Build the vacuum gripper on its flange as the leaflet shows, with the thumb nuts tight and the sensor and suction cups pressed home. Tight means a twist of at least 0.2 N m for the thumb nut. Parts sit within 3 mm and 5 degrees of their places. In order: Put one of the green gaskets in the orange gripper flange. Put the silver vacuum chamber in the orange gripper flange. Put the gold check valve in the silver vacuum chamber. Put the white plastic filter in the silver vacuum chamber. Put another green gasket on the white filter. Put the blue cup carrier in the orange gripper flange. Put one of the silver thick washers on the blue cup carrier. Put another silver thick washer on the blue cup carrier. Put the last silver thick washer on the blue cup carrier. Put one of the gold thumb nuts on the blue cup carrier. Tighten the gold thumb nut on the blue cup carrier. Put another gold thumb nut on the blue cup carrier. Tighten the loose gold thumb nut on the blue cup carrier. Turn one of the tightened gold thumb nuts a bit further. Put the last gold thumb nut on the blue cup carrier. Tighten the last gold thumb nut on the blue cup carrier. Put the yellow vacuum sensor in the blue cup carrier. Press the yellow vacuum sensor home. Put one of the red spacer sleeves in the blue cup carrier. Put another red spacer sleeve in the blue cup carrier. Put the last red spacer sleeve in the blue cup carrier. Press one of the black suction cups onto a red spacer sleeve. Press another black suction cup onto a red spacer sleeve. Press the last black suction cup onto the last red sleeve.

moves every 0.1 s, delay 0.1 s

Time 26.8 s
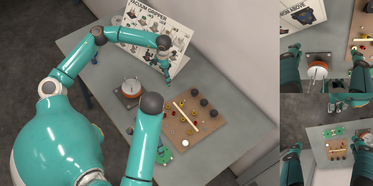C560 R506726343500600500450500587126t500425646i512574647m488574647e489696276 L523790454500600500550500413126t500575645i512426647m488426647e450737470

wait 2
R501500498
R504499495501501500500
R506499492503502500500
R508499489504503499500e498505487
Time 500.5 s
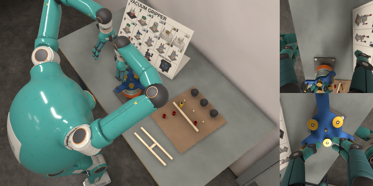C560 R478783446499600500463500407029t500476646i512522647m488522647e512720380 L456781486499600500582501557126t500584640i512417641m488417641e394727526

R499501500500446500500
R499501500501446500500
R499500500501447500500e503510501
R499500499500447500500 Le499498500
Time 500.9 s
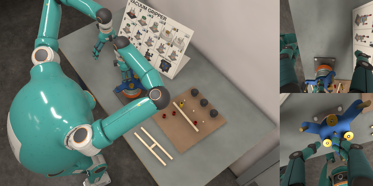C560 R477783446499600500532500405029t500476646i512522647m488522647e515726381 L456781486499600500582501557126t500584640i512417641m488417641e394727526

R500500499500447500500e503511502
R500496500501446500500i500501500 Le498492499
R501507498499447500500
R500497500501446500500
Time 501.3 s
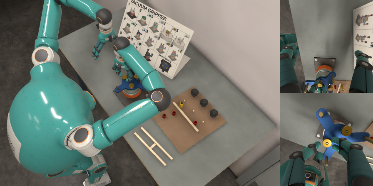C560 R477783445500600500594500465029t500476646i512522647m488522647e516730382 L456781486499600500582501557126t500584640i512417641m488417641e394727526

R500504499499446500500
R500500500500446500500
R500500500500446500500
R500500499500452500500
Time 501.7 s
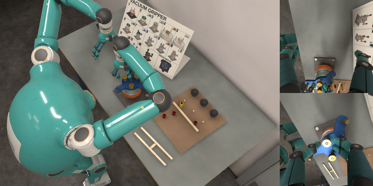C560 R478783445500600500590500543029t500476646i512522647m488522647e517734383 L456781486499600500582501557126t500584640i512417641m488417641e394726526

R501500499500460500500
R500502500500473500500
R500504500500487500500
R500505500
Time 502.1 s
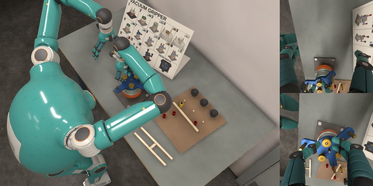C560 R478783445500600500558500582029t500476646i512522647m488522647e517738383 L456781486499600500582501557126t500584640i512417641m488417641e394726526

R500505500
hold
hold
R500501500
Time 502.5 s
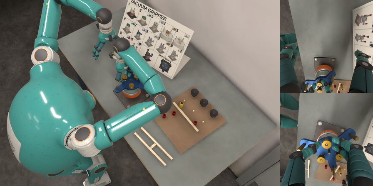C560 R478785445500600500557500582029t500476646i512522647m488522647e518739383 L456781486499600500582501557126t500584640i512417641m488417641e393726526

hold
hold
Rt500505500i500495500m500494500
hold
Rt500505500i500495500m500494500
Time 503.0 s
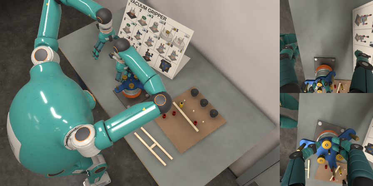C560 R478785445500600500557500582029t500476646i512522647m488522647e518740383 L456781486499600500582501557126t500584640i512417641m488417641e393726526

Ri500495500m500494500
Rt500500499i500495500m500499500
Ri500495500m500499499
Rt500508497i500496498m500493497
Rt500518493i500490495m500486494
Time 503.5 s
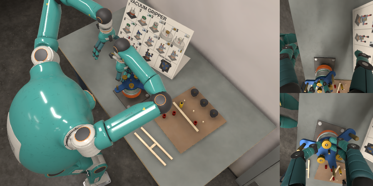C560 R478785445500600500557500582020t500479645i512515647m488517647e518740383 L456781486499600500582501557126t500584640i512417641m488417641e394726526

Rt500523491i500486494m500483494
Rt500521491i500486494
R500499500m500483494
hold
Ri500486494
hold
R500499500500505500500t500521491i500485494m500482493
R500499500500513500500t500522490m500481492
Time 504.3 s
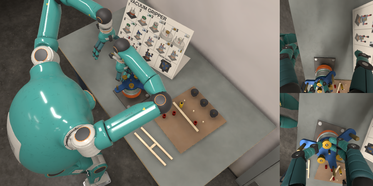C560 R478785445500600500558500582016t500482645i512515646m488516647e518740383 L456781486499600500582501557126t500584640i512417641m488417641e394726526

R500500500500522500500i500484493
R500500500500530500500m500480492
R500499500500535500500t500523489i500483493e499491498
R500499501500535500500m500480491
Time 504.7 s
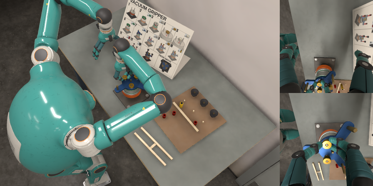C560 R478785445500600500583500556015t500483645i512515646m488516647e517738383 L456781486499600500582501557126t500584640i512417641m488417641e393726526

R500499501500536500500
R500499500500536500500
R500499500500536500500
R500500501500535500500
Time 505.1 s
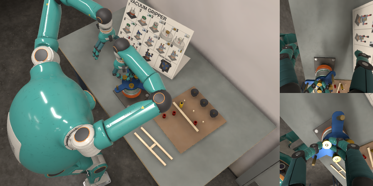C560 R477785445500600500600500506015t500483645i512514646m488516647e517735383 L456781486499600500582501557126t500584640i512417641m488417641e394727526

R500500501500536500500
R500499501500536500500t500524488i500483492m500479491e498491498
R500499501500536500500t500527486i500481491m500477489
R500500501500536500500
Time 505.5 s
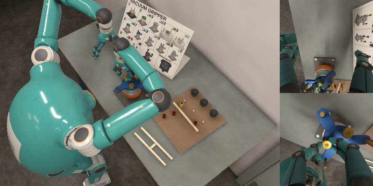C560 R477785445500600499589500454015t500483645i512514646m488516647e516732382 L456781486499600500582501557126t500584640i512417641m488417641e393726526

R500500500501536500500m500476489
R500499500500535500500t500526487
R500499501500533500500
R500500501500527500500e498492498
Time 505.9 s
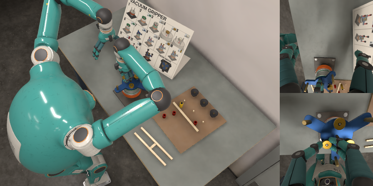C560 R478785446500600499555500416015t500483645i512514646m488516647e516730381 L456781486499600500582501557126t500584640i512417641m488417641e393726526

R500500500500519500500
hold
hold
hold
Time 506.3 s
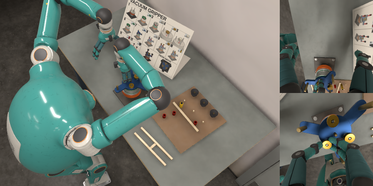C560 R478786446500600499535499406015t500483645i512514646m488516647e515727381 L456781486499600500582501557126t500584640i512417641m488417641e393726526

hold
R500499501501515500500
R500499501501529500500t500527486i500480491
R500499501500534500500
R500499501500534500500
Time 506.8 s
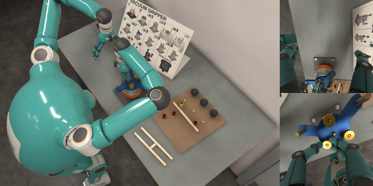C560 R478785446500600500522500402015t500483645i512514646m488516647e515726381 L456781486499600500582501557126t500584640i512417641m488417641e393726526

R500499501500535500500
R500499501500535500500e496489498
R499499501500535500500 Le500502501
R499499501500533500500
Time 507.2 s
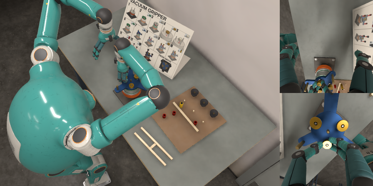C560 R478785446499600500472499404015t500483645i512514646m488516647e514723380 L456781486499600500582501557126t500584640i512417641m488417641e393725526

R499499501500521500500
hold
hold
hold
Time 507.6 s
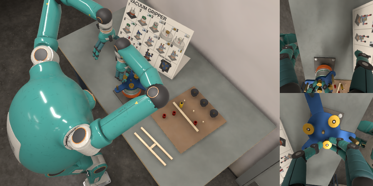C560 R478785446500600499439499421015t500483645i512514646m488516647e513721380 L456781486499600500582501557126t500584640i512417641m488417641e394726526

R499499501501513500500
R499499501501526500500
R499499501500532500500
R499499501500532500500e494489499
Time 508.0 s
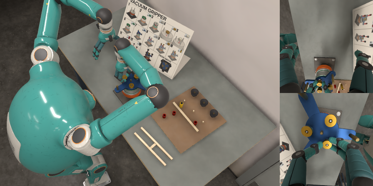C560 R478785446500600500426500433015t500483645i512514646m488516647e513720380 L456781486499600500582501557126t500584640i512417641m488417641e394726526

R499499501500532500500 Le499500500
R498499503501530500500i500483492m500473488
R498499504501519500500
R498499505501507500500i500487494m500471487
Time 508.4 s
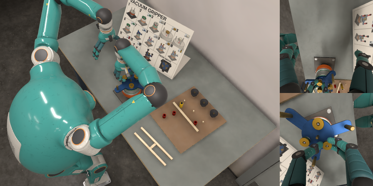C560 R479786445500600499404500473013t500484644i512509645m488518647e510716379 L456781486499600500582501557126t500584640i512417641m488417641e393726526

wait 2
Rt500514494i500494497m500485494
Rt500501500i500499500m500499500
Rt500499500i500501500m500501500
Rt500497500i500502500m500502500
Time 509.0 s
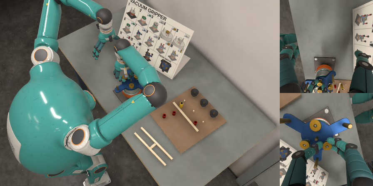C560 R479786445500600500402500479015t500482645i512510645m488519647e510715378 L456781485499600500582501557126t500584640i512417641m488417641e393726526

R499499505t500497500i500503499m500503500
Rm500503500
Rt500498500
hold
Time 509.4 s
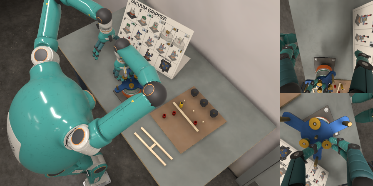C560 R478785446500600500402500479023t500479645i512516646m488522647e510715379 L456781486499600500582501557126t500584640i512417641m488417641e393726526

Rt500500499
Rt500502499i500496498
R501499501
R501497501t500501500i500495498
R501493500
R501489500i500494498
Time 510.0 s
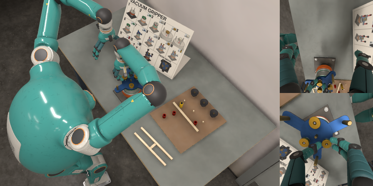C560 R478785446500600500402500479023t500479644i512516645m488523648e510715379 L456781486499600500582501557126t500584640i512417641m488417641e393726526

R504482500i500494498
R508475498500498500500i500497499
R513477495500494500500t500499501i500506502
R518488494500488500500i500509503m500499500
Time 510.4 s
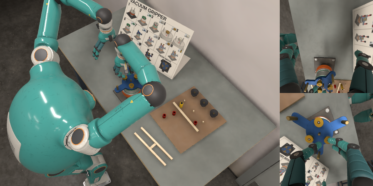C560 R480777446500600501402500478020t500480644i512511643m488523648e509712377 L456781486499600500582501557126t500584640i512417641m488417641e393726526

R522497493499484500500t500498500m500499499
R526500491499483500500t500499500i500505501
R528500491500483500500
R529500491500483500500
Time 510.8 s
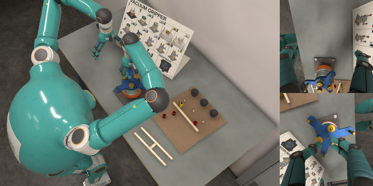C560 R489774442500600500409500458025t500478645i512519646m488522647e513715371 L456781486499600500582501557126t500584640i512417641m488417641e393726526

R529500491500483500500i500501500
R529500490500483500500
R529500490500483500500
R528501490500483499500
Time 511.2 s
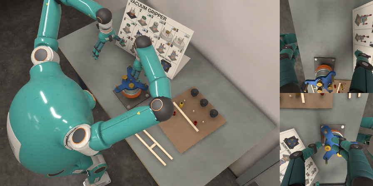C560 R501774438499600500423499436026t500478645i512521646m488522647e517719365 L456781486499600500582501557126t500584640i512417641m488417641e393726526

R528502491500483499500
R528504491500483500500
R529508491500482500500
R530513491500483500500
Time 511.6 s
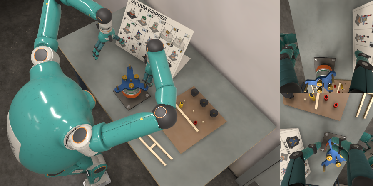C560 R514775434499600500442500419026t500478645i512521646m488522647e519723359 L456781486499600500582501557126t500584640i512417641m488417641e393726526

R531516491500483500500
R531518491500483499500
R532518490500483499500
R532518490500483500500
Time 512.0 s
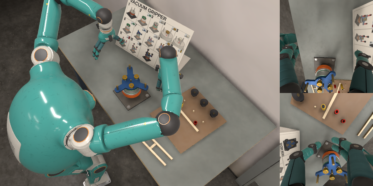C560 R527781430499600500464500407026t500478645i512521646m488522647e522729355 L456781486499600500582501557126t500584640i512417641m488417641e393726526

R532518490500482500500
R532518491500482499500
R529518492501484499500
R524519493500486500500
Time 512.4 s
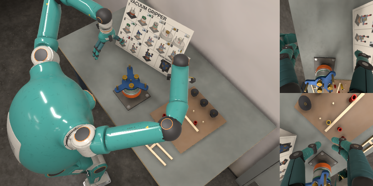C560 R541789425499600500490499401026t500478645i512521646m488522647e524735353 L456781486499600500582501557126t500584640i512417641m488417641e393726526

R519524494500488500500e502510498
R514533495500490500500
R509532496500493500500
R504522499
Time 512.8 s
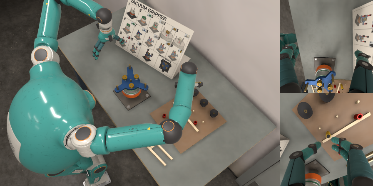C560 R549800423499600500508500400026t500478645i512521646m488522647e525740352 L456781486499600500582501557126t500584640i512417641m488417641e393726526

R501509500
R499503500
hold
hold
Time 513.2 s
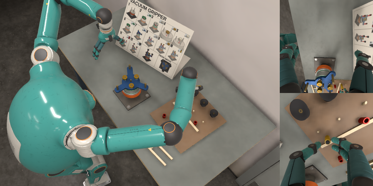C560 R550806422499600500511500401026t500478645i512521646m488522647e526743352 L456781486499600500582501557126t500584640i512417641m488417641e393726526

R500503500
R500507499
R500509499
R500508500
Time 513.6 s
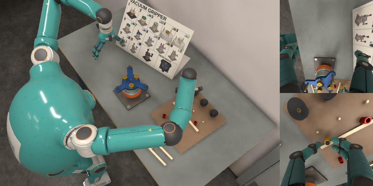C560 R550808422499600500511500401026t500478645i512521646m488522647e526744352 L456781486499600500582501557126t500584640i512417641m488417641e393726526

R500507500
R500505500
R500503500
hold
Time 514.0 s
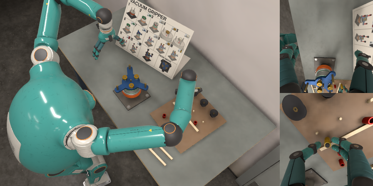C560 R550811422499600500511500401026t500478645i512521646m488522647e526745352 L456781486499600500582501557126t500584640i512417641m488417641e393726526

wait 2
Rt500504500i500496500m500495500
hold
Rt500504500i500496500m500495500
Rt500504500i500496500m500495500
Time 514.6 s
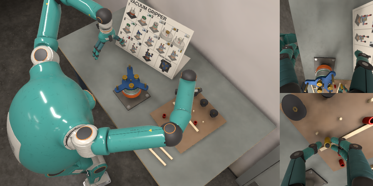C560 R550811422499600500511500401021t500480645i512519646m488519647e526745352 L456781486499600500582501557126t500584640i512417641m488417641e393726526

Rt500504500i500496500m500495500
Rt500504500i500496500m500495500
Rt500504500i500496500m500495500
Rt500504500i500496500m500495500
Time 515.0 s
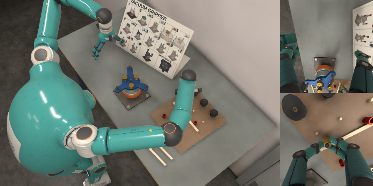C560 R550811422499600500511500401012t500485645i512514646m488513647e526745352 L456781486499600500582501557126t500584640i512417641m488417641e393726526

Rt500501500i500499500m500499500
Rt500503498i500498498m500497498
Rt500507497i500495498m500495497
Rt500508497i500494498m500494497
hold
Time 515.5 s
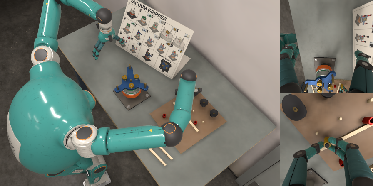C560 R550811422499600500511500401009t500486645i512513646m488511646e526745352 L456781486499600500582501557126t500584640i512417641m488417641e393726526

hold
hold
hold
R500499500
R500498500
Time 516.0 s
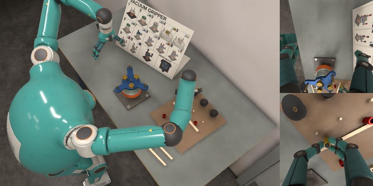C560 R550811422499600500511500401008t500487645i512513646m488511646e526745352 L456781486499600500582501557126t500584640i512417641m488417641e393726526

R500496500
R500494500
R501492500
R501491500
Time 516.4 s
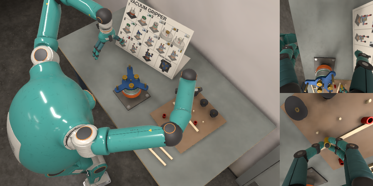C560 R550809422499600500511500401008t500487645i512513646m488511646e526745352 L456781486499600500582501557126t500584640i512417641m488417641e393726526

R499489500
R498488500
R497486500
R495484499
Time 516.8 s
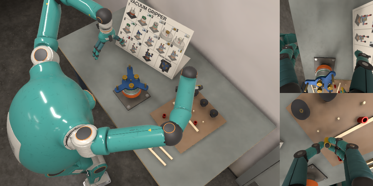C560 R550804422499600500511500401008t500487645i512513646m488511646e526743352 L456781486499600500582501557126t500584640i512417641m488417641e393726526

R493483499
R490484500
R487487500
R485490499
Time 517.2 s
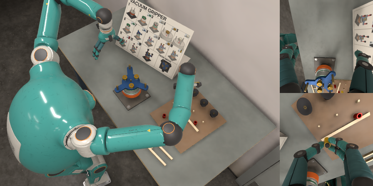C560 R546797422499600500511500401008t500487645i512513646m488511646e525739351 L456781486499600500582501557126t500584640i512417641m488417641e393726526

R484491499
R484491499
R483491499
R483491499
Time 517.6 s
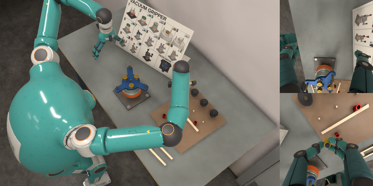C560 R539793421499600500511500401008t500487645i512513646m488511646e525737349 L456781486499600500582501557126t500584640i512417641m488417641e393726526

R484491499e498491496
R484491499
R483492499
R483490500
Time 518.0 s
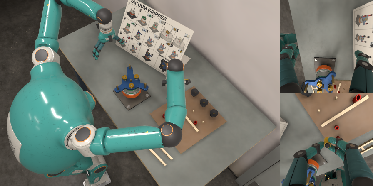C560 R533790421499600499511500401008t500487645i512513646m488511646e524734347 L456782486499600499582501557126t500584640i512417641m488417641e394727526

R485493499
R487493500
R490494500
R492496499
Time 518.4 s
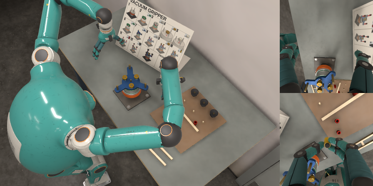C560 R526786421499600500511500401008t500487645i512513646m488511646e523732346 L456781486499600500582501557126t500584640i512417641m488417641e394727526

R496498499
hold
hold
R495498500
R490496500500500499500
